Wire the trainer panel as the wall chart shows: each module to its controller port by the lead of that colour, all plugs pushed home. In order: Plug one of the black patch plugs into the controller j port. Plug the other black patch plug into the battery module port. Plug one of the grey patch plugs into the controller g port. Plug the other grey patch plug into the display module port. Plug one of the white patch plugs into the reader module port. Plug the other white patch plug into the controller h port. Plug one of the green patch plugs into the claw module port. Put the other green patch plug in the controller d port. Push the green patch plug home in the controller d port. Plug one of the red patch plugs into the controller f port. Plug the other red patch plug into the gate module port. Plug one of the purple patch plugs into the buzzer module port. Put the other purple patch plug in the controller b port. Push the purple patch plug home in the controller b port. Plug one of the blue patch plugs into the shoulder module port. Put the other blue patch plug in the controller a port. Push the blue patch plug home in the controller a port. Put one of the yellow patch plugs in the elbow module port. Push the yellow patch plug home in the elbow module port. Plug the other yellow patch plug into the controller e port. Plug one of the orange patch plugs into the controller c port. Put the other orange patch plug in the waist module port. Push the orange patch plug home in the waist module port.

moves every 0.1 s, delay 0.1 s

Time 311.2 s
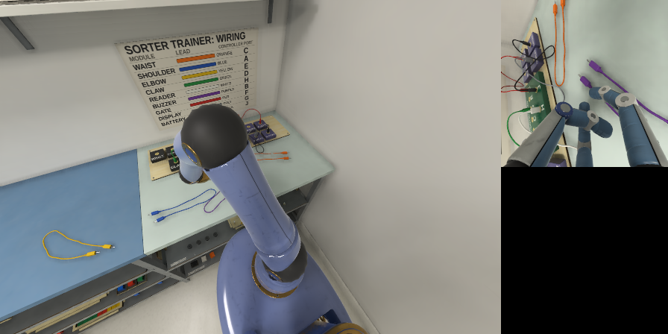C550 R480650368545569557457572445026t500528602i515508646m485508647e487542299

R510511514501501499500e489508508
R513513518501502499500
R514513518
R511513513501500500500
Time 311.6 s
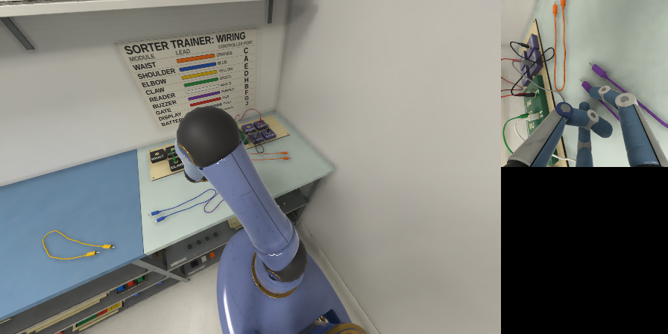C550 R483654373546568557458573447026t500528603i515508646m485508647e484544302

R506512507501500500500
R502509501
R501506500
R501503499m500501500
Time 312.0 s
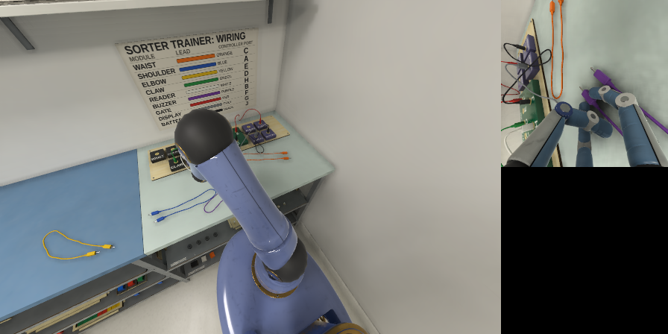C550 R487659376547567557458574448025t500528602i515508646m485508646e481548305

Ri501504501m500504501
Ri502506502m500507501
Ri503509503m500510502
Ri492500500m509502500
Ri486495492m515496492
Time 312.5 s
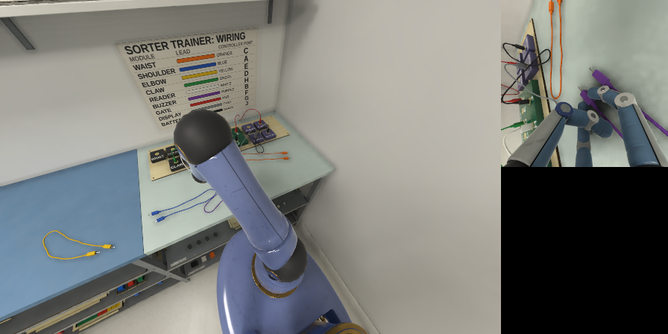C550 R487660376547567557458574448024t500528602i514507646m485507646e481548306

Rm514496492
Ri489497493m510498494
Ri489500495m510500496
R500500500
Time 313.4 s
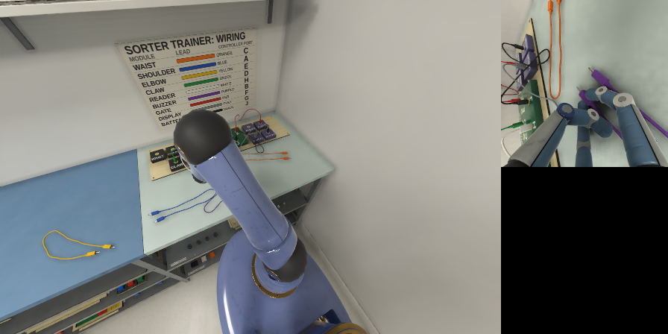C550 R487660376547567557458574448019t500528602i511504644m488504645e480548306

hold
Rt500500498m514495492
Ri486498493m513498493
Rt500501501i486500494m513499494
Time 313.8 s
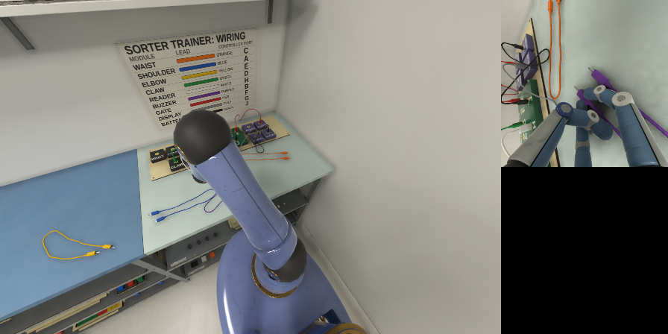C550 R487660376547567557458574448018t500528600i511501643m489501643e480548306

hold
Rt500500502
hold
hold
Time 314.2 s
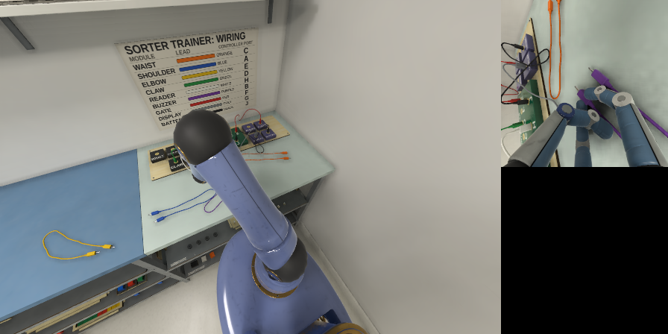C550 R487660376547567557458574448018t500528602i511502643m489501644e480548306

hold
R500487501
R501473502499501501500
R502460504496505504500
R502455506493510506500
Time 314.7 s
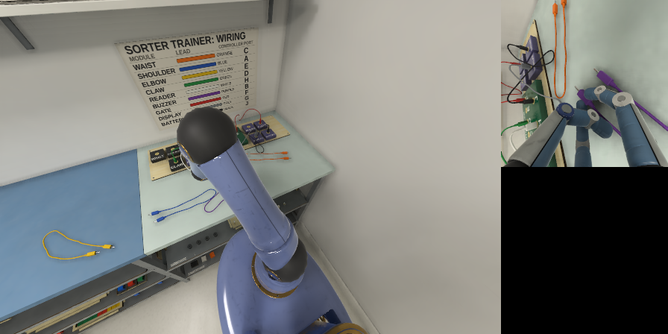C550 R487655376547568557457573447018t500528602i511502643m488501644e484545304

R502458507492513508500
R502464507491514509500
R503469508491514510500
R504471509492514511500
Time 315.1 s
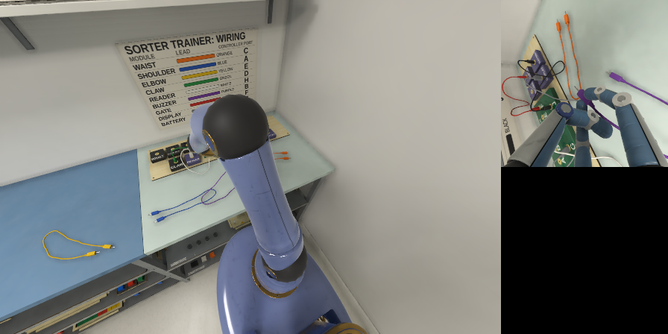C550 R487638379547578541441562448018t500528602i511502643m488501644e496539301

R504472511492514511500
R504472513493514511500
R504473516493514512500
R505474517494513512500
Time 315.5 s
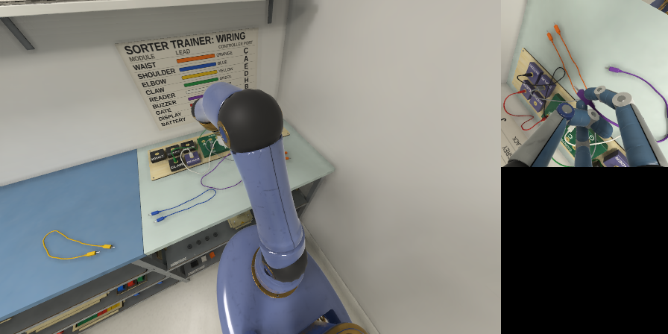C550 R489626383540589523422546456018t500528602i511502643m488501644e501538303

R505478521495513512500
R505482523496514512500
R506486526496514513500
R506489527497514513500
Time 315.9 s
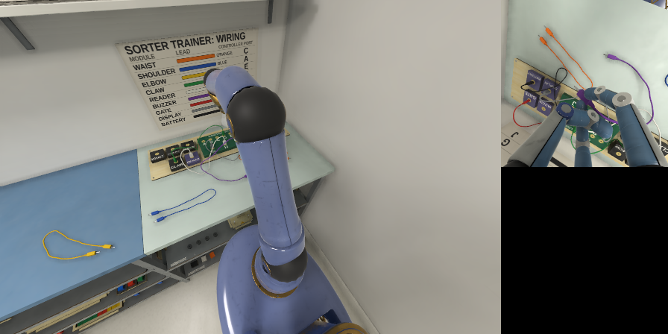C550 R490616391526596508409527470018t500528602i511502644m488501644e503541311

R505492528498514513500
R504495528499513514500
R505498528499513514500
R506501529500514514500
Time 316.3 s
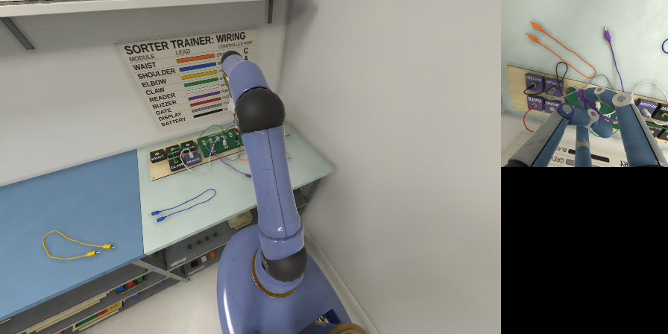C550 R492613402508600501401508489018t500528602i511502644m488501644e505547322

R505503529501514514500
R505503528501514514500
R506503528502514513500
R506505528503514513500
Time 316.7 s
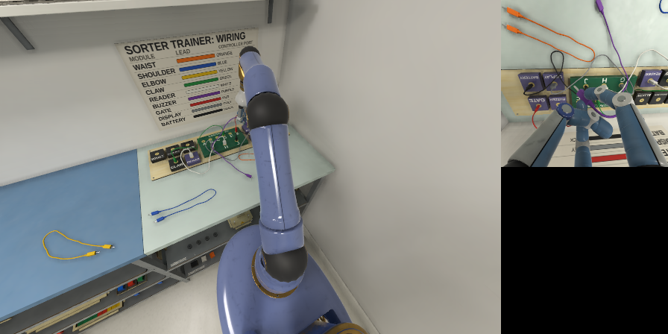C550 R493613414488599501401488509018t500528602i511502644m488501644e510555333

R506505527504514513500
R506505527504514514500
R506506527505513514500
R505507527506514513500
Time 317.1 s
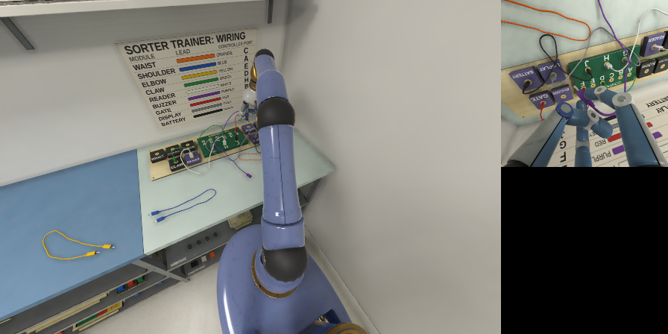C550 R495615426471595509409470528018t500528602i511502644m488501644e516561339

R503508527506514512500
R502508527507514512500
R503509527508514512500
R503509525508514512500
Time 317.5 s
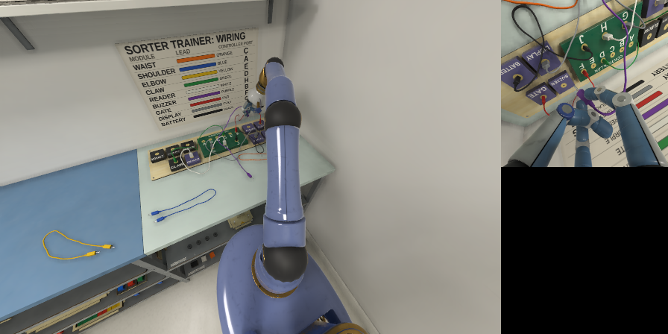C550 R496618438457588523423452541018t500528602i511502644m488501644e521564342

R502511524509514511500
R502515524509514510500
R501520523510514510500
R502526523510514509500
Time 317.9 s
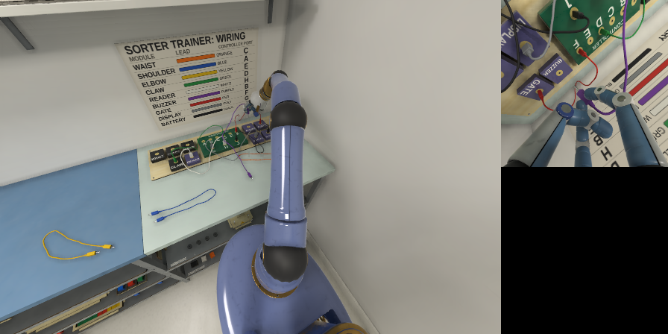C550 R497622449450576542441435549018t500528602i511502644m488501644e524565343

R503535519508512507500
R503543515506508505500
R501541509504505502500
R499532503e502512507
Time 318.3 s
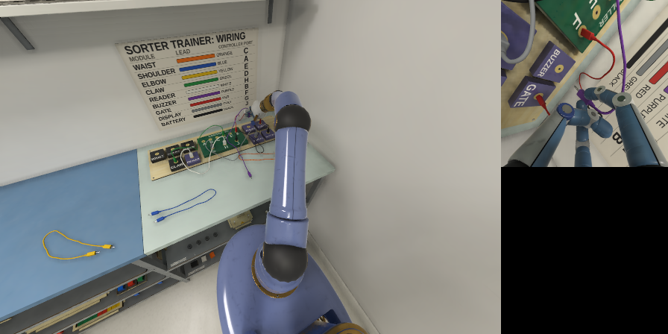C550 R498636458451565557457424549018t500528602i511502644m488501644e529569345

R498518499
hold
hold
hold
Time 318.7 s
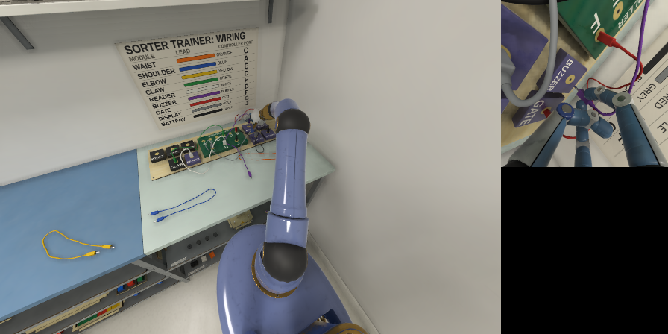C550 R498645459452564559458423549018t500528602i511502644m488501644e529572347

hold
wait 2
R500500499
hold
hold
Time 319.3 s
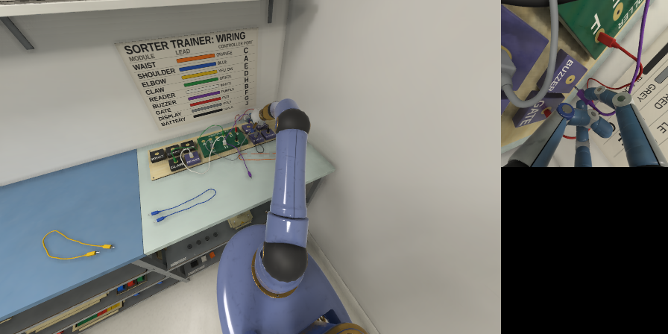C550 R498645459452564559458423549018t500528602i511502644m488501644e529572347

hold
Rt500500498i486496492m515497492
hold
Rt500500499
Ri485498492
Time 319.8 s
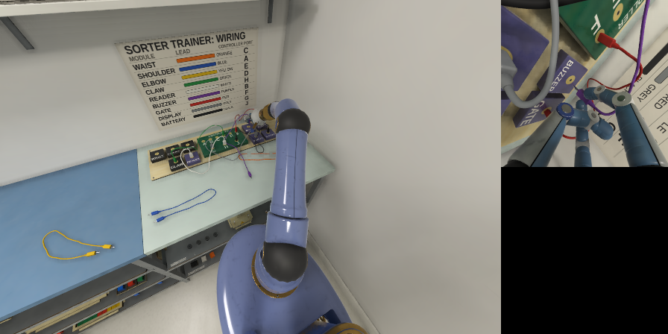C550 R498645459452564559458423549018t500528600i511501643m489501643e529572347

Rt500500501
Rt500500502
Rt500500501
hold
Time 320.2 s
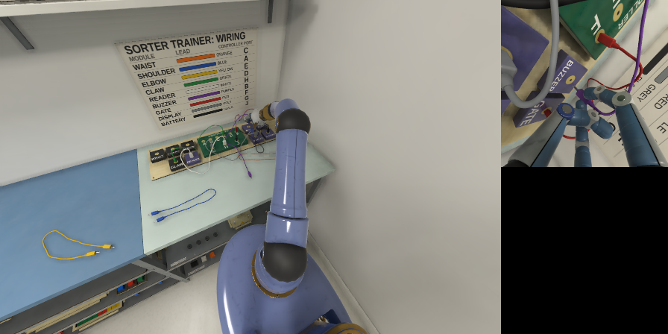C550 R498645459452564559458423549018t500528602i511501643m489500643e529572347

hold
R498504501500500501500
R497507502500500502500
R498505502500500502500
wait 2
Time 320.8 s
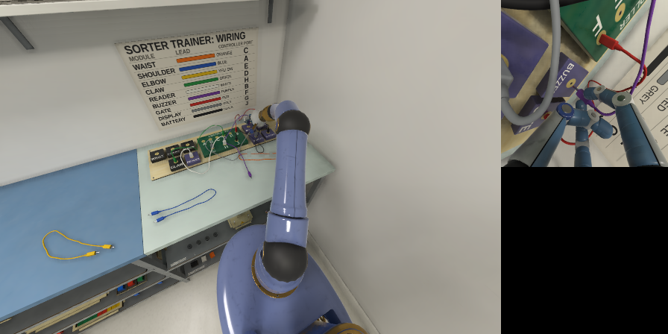C550 R497647459450563559460423549018t500528602i511501643m489500643e530574348

hold
hold
R499501500501500500500
R499503500
R500503500501500500500
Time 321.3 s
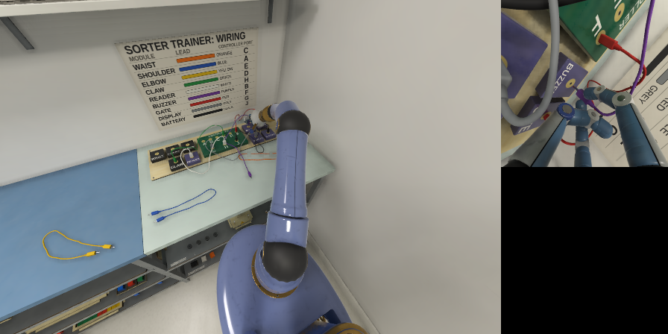C550 R497647460450563560460422548018t500528602i511501643m489500643e530574348

R500503500
R499503500
R499504500
R500503500
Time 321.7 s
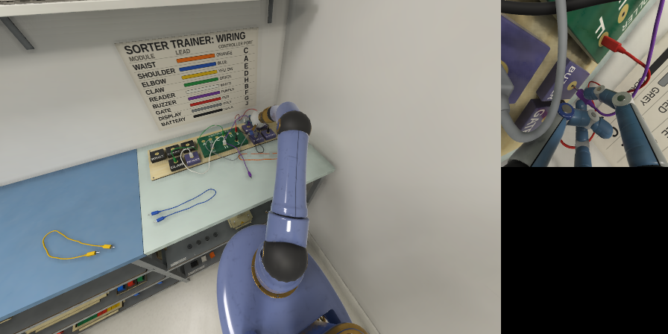C550 R497648460450562560460422548018t500528602i511501643m489500643e531575348

R501504500
hold
hold
hold
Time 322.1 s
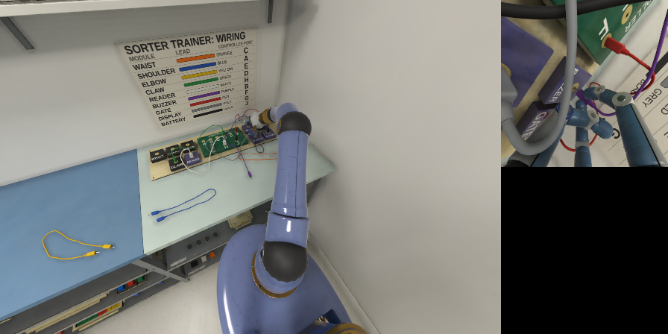C550 R497649460450562560460422548018t500528602i511501643m489501643e531575349

hold
Rt500499497i488499496m513499495
Ri485497492m515497492
Rt500500498
hold
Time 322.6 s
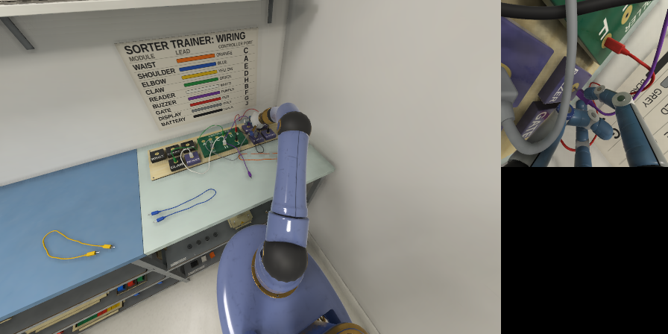C550 R497649460450562560460422548018t500527599i511501644m489501644e531575349

Rt500500501
hold
Rt500500502m515498492
hold
hold
